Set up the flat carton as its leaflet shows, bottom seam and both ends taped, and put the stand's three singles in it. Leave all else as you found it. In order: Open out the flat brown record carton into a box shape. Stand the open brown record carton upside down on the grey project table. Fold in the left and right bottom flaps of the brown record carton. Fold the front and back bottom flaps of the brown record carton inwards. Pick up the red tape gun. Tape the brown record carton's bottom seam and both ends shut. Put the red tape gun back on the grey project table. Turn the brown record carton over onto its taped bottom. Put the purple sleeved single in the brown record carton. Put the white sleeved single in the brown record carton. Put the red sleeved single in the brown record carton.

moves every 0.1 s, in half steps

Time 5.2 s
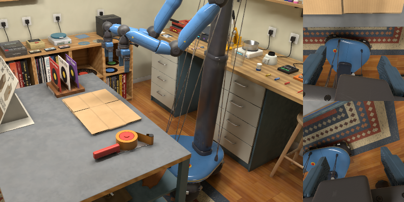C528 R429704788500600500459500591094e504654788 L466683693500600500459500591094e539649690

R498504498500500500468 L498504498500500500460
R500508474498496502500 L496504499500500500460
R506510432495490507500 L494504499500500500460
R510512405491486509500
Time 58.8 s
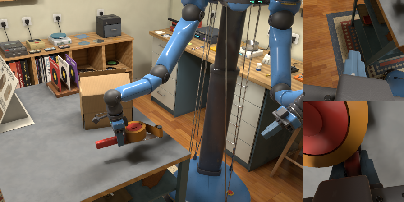C528 R477711541515599498530493405026e518653605 L618667502428566481477502597000e663663585

R546470459505550469500 L491496507500496500500
R548468458506548471500 L493496507500496500500
R548466458506548471500 L493498505498494498500
R549466460507548469500 L493498505498494498500
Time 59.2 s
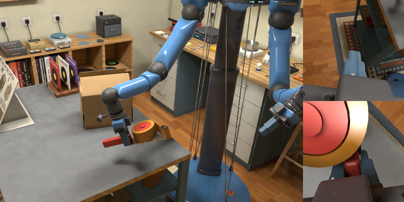C528 R487703532534594492491495401026e516647600 L616664503429567478473503596000e662664586

R546462459507548469500 L491498507500496500500
R549462460509548466500 L491500505500496500500
R549460460511546464500 L491500505498494498500
R549456460511544464500 L491498505498494498500
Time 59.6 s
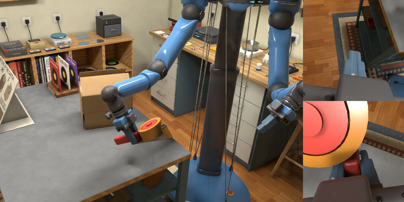C528 R498694523551584483456508411026e515644598 L614662504430567475470504595000e661664588

R549452462513542464500 L489498508498494498500
R547450465514540461500 L489498508498494498500
R548446467516538461500 L491498505498494498500
R546444469520536461500 L492498503498494498500
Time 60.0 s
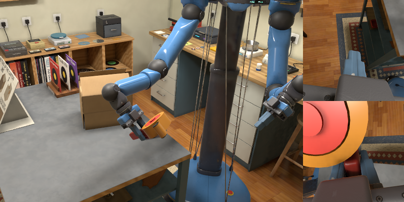C528 R508681515566571473436533430026e516642596 L612660505433568470465506594000e659665589

R542442469522532458500 L491496505498494498500
R540440472524530456500 L491496505498494498500
R539436478526526458500 L491498505498494500500
R537434480528524457500 L491498507498494500500
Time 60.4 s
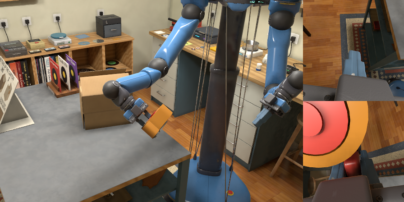C528 R517667509578554469438565456026e516639593 L610657505435568466461508592000e658665590

R538434482530520457500 L493496509498494498500
R536436484532518459500 L493494509498494498500
R532434487534516458500 L493496509498494498500
R527440490532512461500 L493496509498496500500
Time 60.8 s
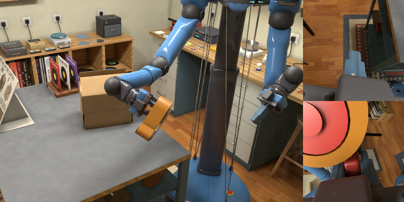C528 R525651505588535468458589484026e517637591 L608654507437568462457510590000e656666591

R516466496519506477500 L497500505498498500500
R506492499505502491500 L500506502
hold
hold
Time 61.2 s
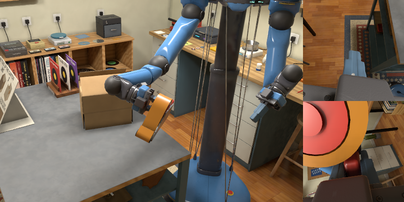C528 R527645504590528468468595494026e517635590 L607653508438568461456511589000e656666591

hold
hold
R501506504496500503500
L503508504
hold
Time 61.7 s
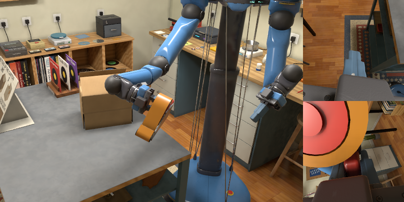C528 R527645504590529468467594493026e517636590 L608653508437568461456511589000e656666591

R500506502
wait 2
B499499499
B494495497
B488488494
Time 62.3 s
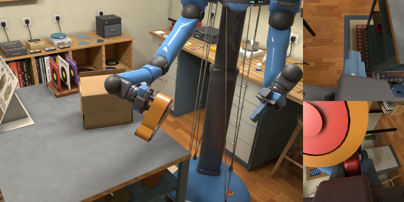C528 R526645505590529468467594494026e516636592 L607654508437568462456510589000e655666592

B482482491
R492502511496500499500 B476477488
B471473485
B468469483
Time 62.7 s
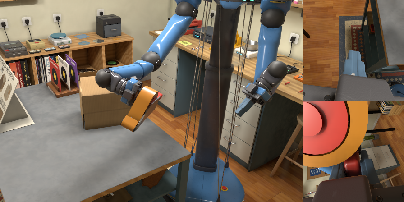C528 R512645520589529464467594494026e505636607 L593653520436568464460510591000e645666602

B465467482
R502508502 B463466481
B463466481
B465466481
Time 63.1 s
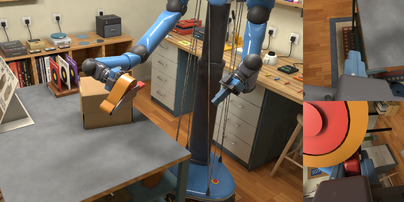C528 R492645544587528459467594496026e490636631 L573653540434568467465511593000e629666619

B467468482
L502510500 B469471484
B473475486
B478479488
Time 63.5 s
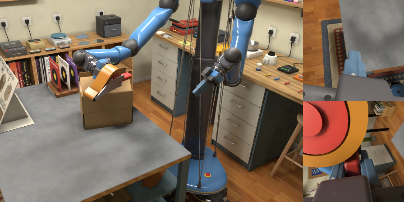C528 R475645567585528455467594497026e478636653 L555653559433568471470511595000e616666634

B484485492
B491491495
B496496498
B498495498
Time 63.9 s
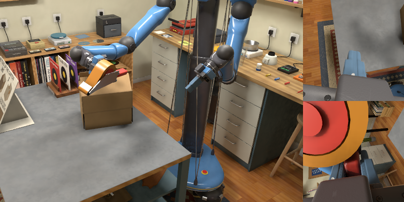C528 R469645575584528453467594498026e474636661 L550653566432568472471511595000e612666639

B496490497
B493483494
B489477492
B486471489
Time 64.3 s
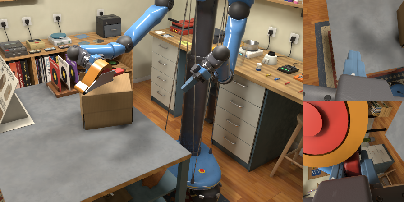C528 R463645580583529452467594499026e468636668 L543654569431568473473510596000e605666644

B483466488
B481462487
B480460486
B479457484
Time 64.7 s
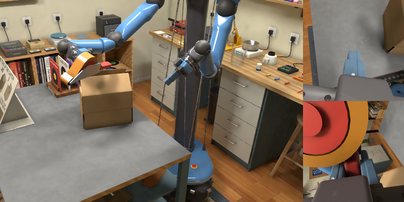C528 R444645599581528449467594500026e453636686 L523653585430568476477511597000e589666656

B479456484
B479455484
B478456484
B479457484
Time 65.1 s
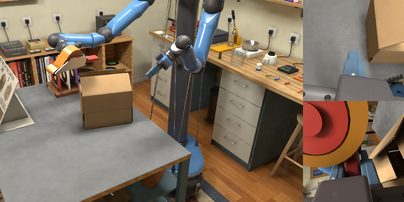C528 R422645622578528445467594502026e436636707 L501653604429568479482511598000e570666671

B480460485
B483464487
B485468489
B487473490
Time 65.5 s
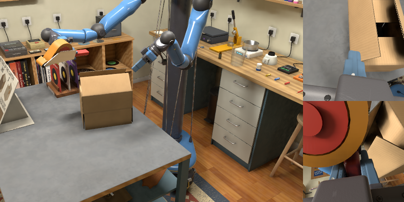C528 R405645642576528441467594503026e423636726 L484653621429568482486511598000e556666684

B490479492
B493486495
B496492497
hold
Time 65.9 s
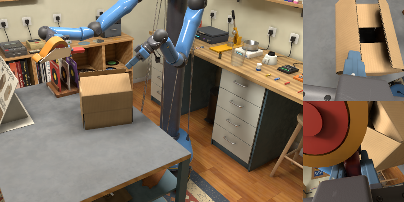C528 R398645651575528440467595504026e417636735 L476653628428568483487511599000e550666690

hold
hold
hold
hold
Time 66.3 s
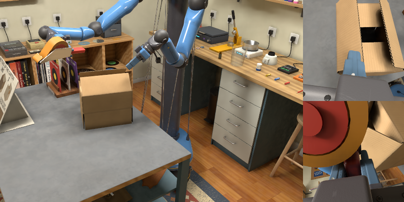C528 R399645649575529440467594504026e418636735 L477654627428568484487510599000e550666690

hold
R502494484510512486500 L497502509502498500540
R506490463522526472500 L494506511504494497540
R507492454525530468500 L492510511504492497540
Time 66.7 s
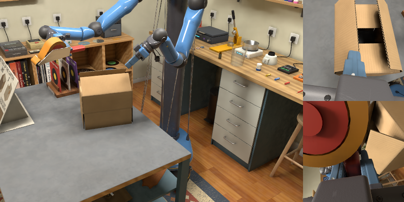C528 R399643646572526436478596515026e419637734 L476653629429569483486509598000e549666691

R504494457525528464500 L492514511504494497540
R504492459523528462500 L492512513504494497540
R502494461523528462500 L492512513504494497540
R503494463521526462500 L490510516504494497540
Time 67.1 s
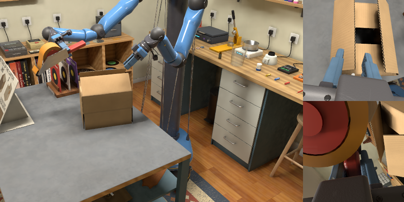C528 R400640636564520426512593536026e422639733 L474654631431570482481507598042e547666692

R502492461518526461500 L492512513504494497540
R504494459518524459500 L492512511504494497537
R504494461518522459500 L492514511504494497500
R502492461518522457500 L492514513504494497500
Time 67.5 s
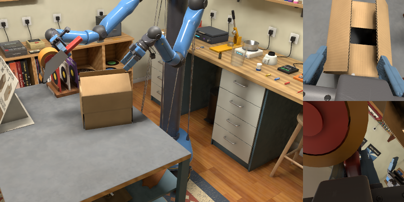C528 R400637627555514418547576544026e425641731 L471654633434572480476505597094e545666693

R501492464515522455500 L492514515504494497500
R501494464513522455500 L492512513504494497500
R503496463513520455500 L492512513504494497500
R503496463511518454500 L494512511504494497500
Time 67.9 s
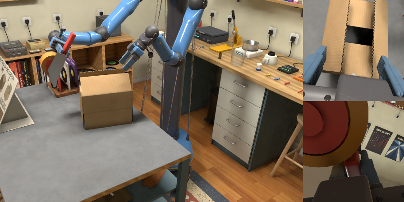C528 R400634618545507411577548542026e428642729 L469655636436574479472502596094e544666695

R502494461511518454500 L494512513504494497500
R504494461511518452500 L492510513504494497500
R503494467508516456500 L492512513504494497500
R503500481504510473500
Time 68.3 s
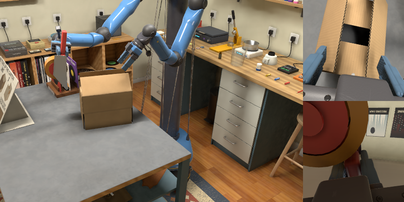C528 R400632610534500406593513534026e431642726 L467656639439576479467500595094e542666696

hold
hold
hold
R507528503 L502534500500500500480
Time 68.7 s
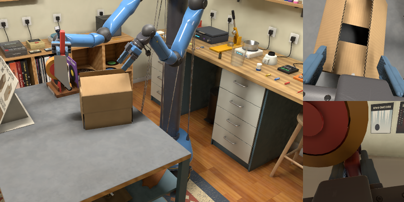C528 R400632609533499405594509532026e432642726 L467656639439576479467500594094e542666696

R509548503500500500500 L504560499
R510554502 L504568499
R511548504 L502564500
R513546504 L502560502
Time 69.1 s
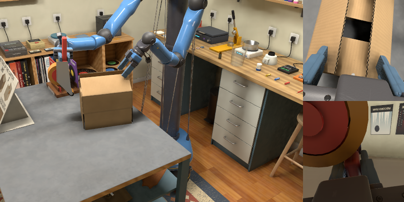C528 R402641610533499405594509532026e433645727 L468668638439576479467500594083e546670701

R513540504 L500558502
R513534504 L500552500
R511532504 L500548502
R513526504 L500542502
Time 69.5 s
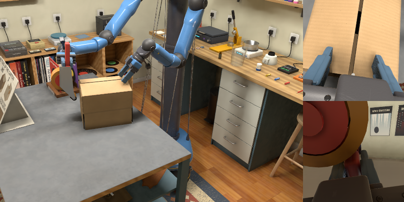C528 R405647611533499405594509532026e435648729 L468676639439576478467500594073e549672704

R515522506 L500540500
R519518507 L500534500
R521514507 L500526500
R521510507 L500522502
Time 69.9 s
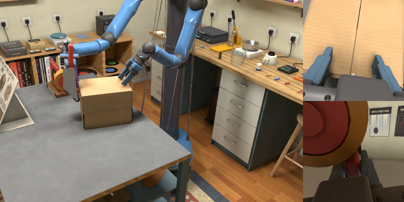C528 R409649612532499405594509532026e438652731 L468679638438576478467500594073e550672705

R519508505
R512504502
R508498499
R506486499
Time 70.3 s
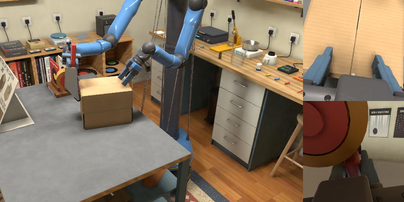C528 R411648613532499405594512532026e440654732 L468679639438576478467500594073e550672705

R506476499
R504474499
R504476499
R504478499
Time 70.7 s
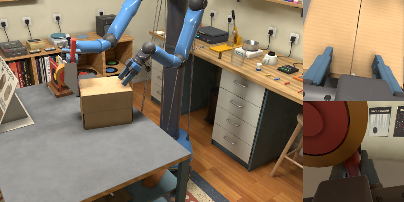C528 R411642613532499405594512532026e440653732 L468679639438576478467500594073e550672705

R504478499
R504476499
R506476501
R510484502501500496500
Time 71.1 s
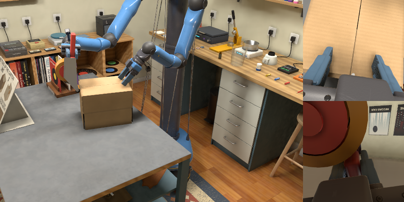C528 R411635613532499405594512532026e440653731 L468679639438576479467500594073e550672705

R519492503500500498500
R525498504498498502500
R531502507498498502500
R540510512499498504500
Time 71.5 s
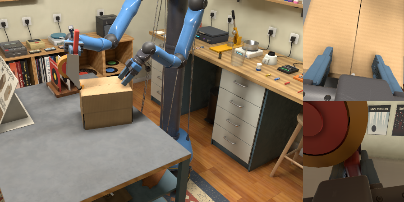C528 R416631614532499405594516531026e442655732 L468679639438576478467500594073e550672705

R549516515499500506500
R549518515499500508500
R547518515497500509500 L500520500
R546518513497498509500
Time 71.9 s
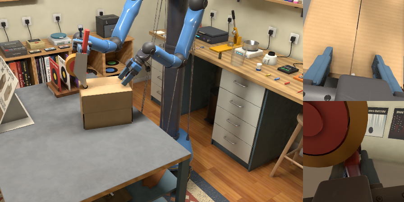C528 R426631618532499405592522531026e448661736 L467679639438576478467500594073e550672705

R546518513497498509500
R546520513497500509500
R546522513497500509500
R545522513497500507500
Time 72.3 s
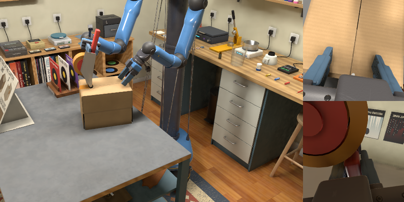C528 R437632622532499405590530530026e454665741 L467679639438576478467500594073e550672705

R545520513497500507500
R545520513499500506500
R546520513499498506500
R546518513497498509500
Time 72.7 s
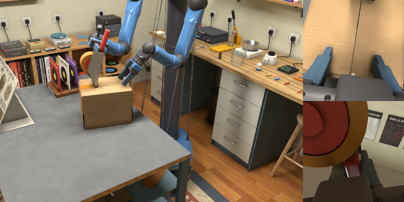C528 R447632625532499405588537529026e459669745 L467679639438576478467500594073e550672705

R547518515497500509500
R547516515497500507500
R544516512499500506500
R525514506
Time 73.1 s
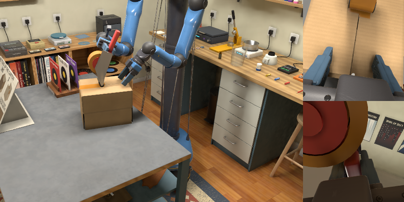C528 R457633629532499405585544528026e465672749 L467679639438576478467500594073e550672705

R508512501
hold
hold
L506502501500502498460
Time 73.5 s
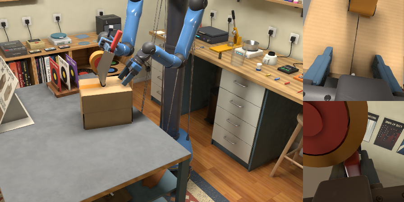C528 R458633629532499405585544529026e465672750 L468679639438576479467500594073e550672705

L512486500500504502460
L512482486498510512460
R500512500 L512490474495516521500
L513498468494520525500
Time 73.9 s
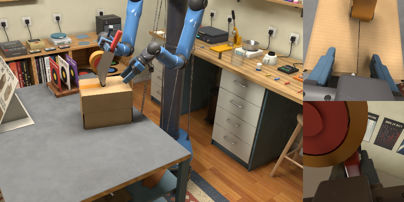C528 R458633629532499405585544529026e465672750 L471674635429568483476499597057e552673703

L513502468494522527460
R500512500500500500500 L511504468496522529460
L511506468496520529465
L512508470496520529500
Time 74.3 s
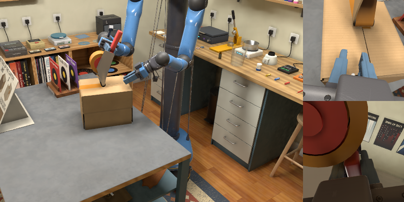C528 R458633629532499405585544529026e465672750 L473673628414551494493499600017e557672699

L510510474498520529500
L509514476500520528500
L509516476500520528500
L509516478500518526500
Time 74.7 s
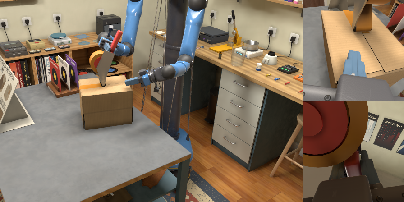C528 R458633629532499405585544529026e465672750 L475674623405531508508499600000e558670693

L507516483501516522500
L506522489500512516500
L505526491500506510500
R504512501498500500500 L501526496
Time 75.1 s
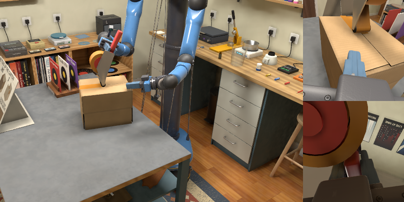C528 R458633629532499405585545529026e465672750 L477677620403520515516501599000e559667687

R511514504498500502500 L500526500
R521516507499500504500 L498524502
R534518511499500506500 L498520502
R545520513497498507500
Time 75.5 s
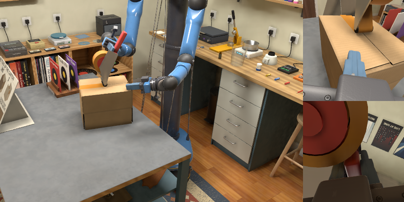C528 R464634631532499405582550527026e467674752 L476678620403520515515501599000e558667687

R546522513497498509500
R548522513497500509500
R548522513497500509500
R551522515497500507500
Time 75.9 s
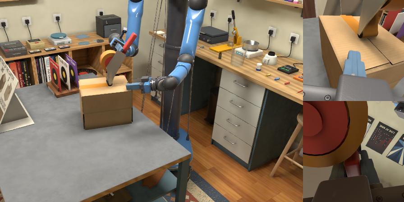C528 R474636634532499405577559526026e472676757 L476678620403520515515501599000e559667687

R551522517497500507500 L500520500
R551524517499498508500
R549524517499498506500
R549524517497500507500
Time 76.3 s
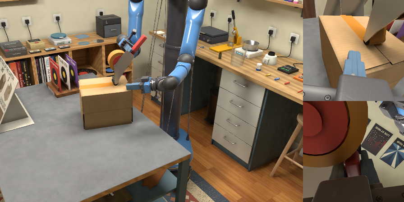C528 R485638639532499405571566524026e475677763 L476678620403520515515501599000e559667687

R549522517497500507500
R551522515499498506500
R551520517499498506500
R549520515497500507500
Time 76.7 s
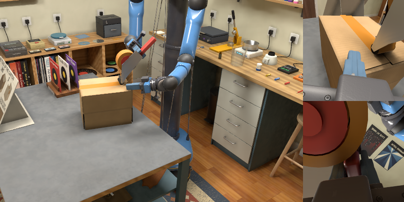C528 R496640642533499405566572522026e478679768 L476678620403519515515501599000e559667687

R549522515497500509500
R549520515497500509500
R547520515497500507500
R542518512497498505500
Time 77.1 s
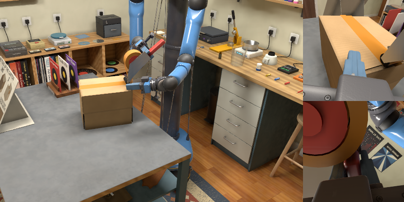C528 R507643646532499405560577520026e480679773 L476678620403519515515501599000e559667687

R536518509498498502500
R527520506500500502500
R521522505499500504500
R510522502
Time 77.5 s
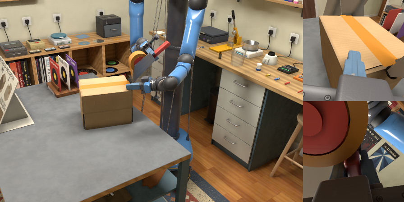C528 R512645648533499406559578520026e480679775 L476678620403519515515501599000e559667687

R500524502497500507500
R494520499497500507500
R493518497497500507500
R493520495
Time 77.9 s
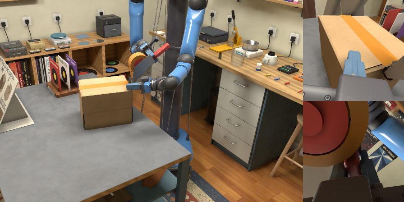C528 R512648648533499406557580519026e480680776 L477678620403519515515501599000e559667687

R495518497499500508500
R498520498
R498526498497500507500
R500534498497500507500
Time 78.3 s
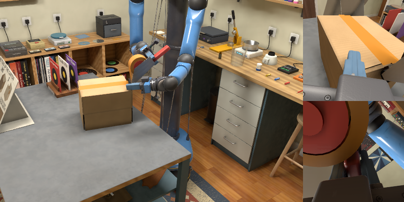C528 R512651648533499406556581519026e480680777 L477678620403519515515501599000e559667687

R500538498
R500538500497500507500
R500538500497500507500
R502540500497500507500
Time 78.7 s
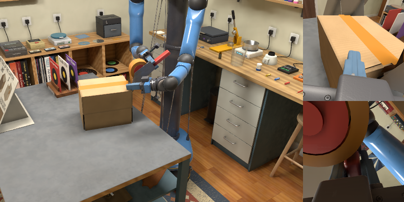C528 R513658648533499406554582518026e479680779 L477678620403519515515501599000e559667687

R502540500497500507500
R500542500499500506500
R500538500499500506500
R498526498
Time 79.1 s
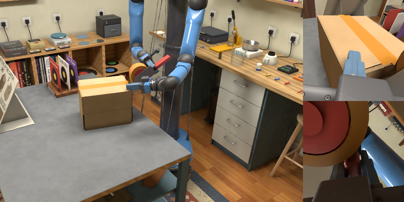C528 R513664648533499406553583518026e479680781 L477678620403519515515501599000e559667687

R498514498
hold
hold
R485496492503500493500
R470484486505500481500
